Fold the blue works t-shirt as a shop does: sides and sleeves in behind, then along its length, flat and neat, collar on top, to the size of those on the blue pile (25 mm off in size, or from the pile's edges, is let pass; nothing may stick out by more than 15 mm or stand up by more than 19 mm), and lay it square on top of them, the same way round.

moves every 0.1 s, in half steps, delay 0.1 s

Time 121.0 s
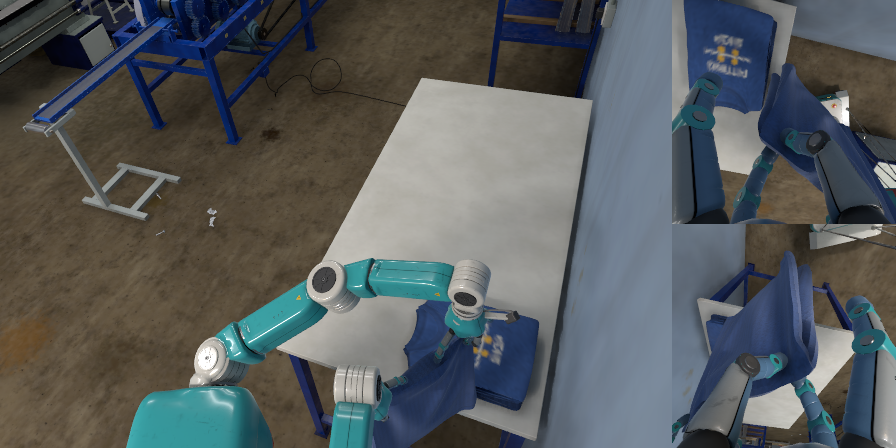C548 R490749354510597524442486580003t500495622i575500622m500512622r424500622e469709271 L541749389504600502556500417004t500505623i575500621m500487623r424500622e473719406

hold
hold
hold
hold
hold
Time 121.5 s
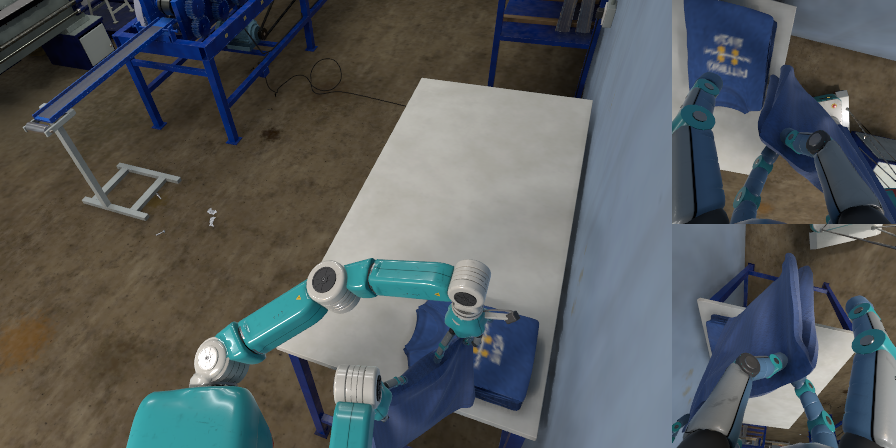C548 R490749354510597524442486580003t500495622i575500622m500512622r424500622e469709271 L541749389504600502556500417004t500505623i575500621m500487623r424500622e473719406

hold
hold
B501500507
B502500520
B504500535
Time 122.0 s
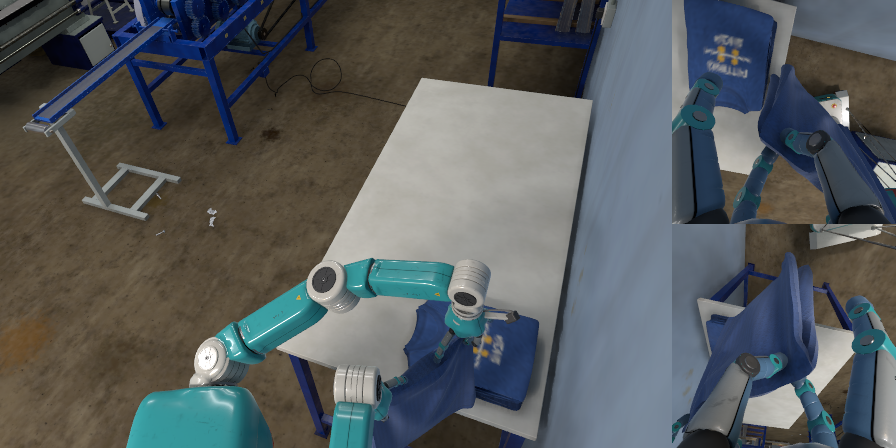C548 R490749354510597524441486580003t500495622i575500622m500512622r424500622e469708271 L541749389504600503557500418004t500505623i575500621m500487623r424500622e473719406

R495496502 L494496504 B506502547
L496498505500498500500 B507503555
R501498503 B508505560
B510508564
B511510565
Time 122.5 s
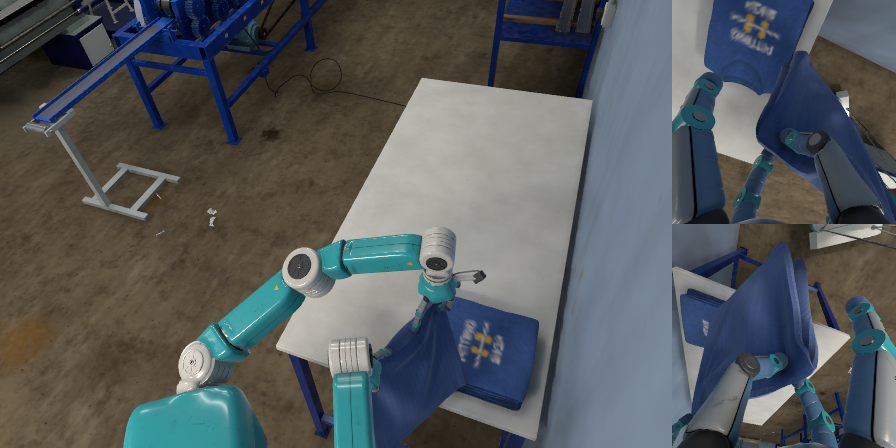C548 R484749369505597526427486567003t500495622i575500622m500512622r424500622e480709284 L527749414503600503572500431004t500505623i575500621m500487623r424500622e457719418

R497496501 L497496501 B511513561
B511516556
B511518547
L500496500 B510521538
B508523528
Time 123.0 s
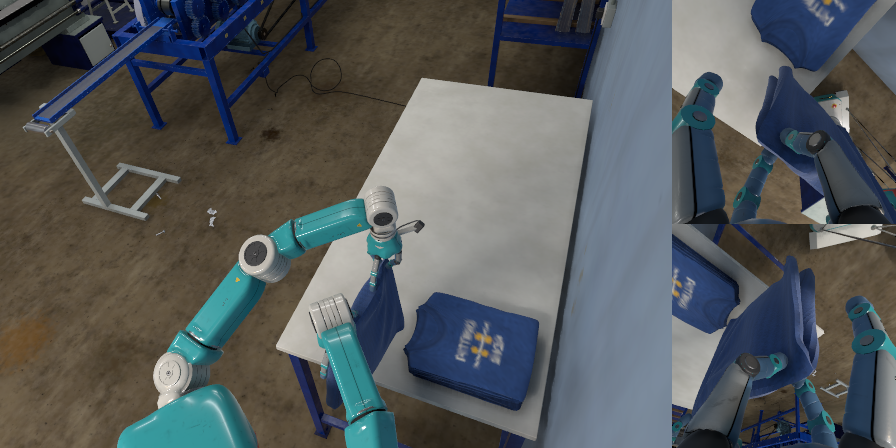C548 R471749390497597526411486543003t500495622i575500622m500512622r424500622e492709307 L499749445502600504589500454004t500505623i575500621m500487623r424500622e432719429

B505525516
L500494496 B503526505
R498494495 B501527500
B506527496
B517527497
